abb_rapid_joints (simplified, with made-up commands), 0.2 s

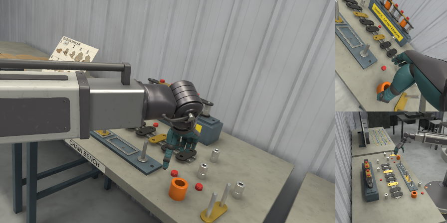R joints 23 95 77 28 -70 -50, 658 -153 965, 0 1 -100, 92 40 0, 93, tips 15 -10 122, 21 103 119, 4 106 123, -13 106 119, -28 102 98. Torso joints 617. Base. Camera 170 -496 1311, 73 59 -35, 68 -71 21
MoveAbsJ [22.6,94.9,77.3,28.0,-69.9,-49.6], v10, fine, tool0;
g_MoveTo 93.1;
Set_thumb [15.4,-10.2,121.9];
Set_index [21.3,103.5,119.0];
Set_middle [4.3,105.6,123.2];
Set_ring [-12.6,105.9,119.2];
Set_little [-28.4,101.7,98.3];
Set_torso [617.4];
Set_base [0.0,0.0,0.0];

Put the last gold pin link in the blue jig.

MoveAbsJ [26.2,94.5,104.5,25.6,-67.4,-45.9], v600, fine, tool0;
Set_thumb [15.5,-10.2,121.9];
Set_index [21.2,103.1,119.5];
Set_middle [4.5,106.0,123.2];
Set_little [-28.4,101.9,98.4];
Set_base [-0.1,0.1,0.0];
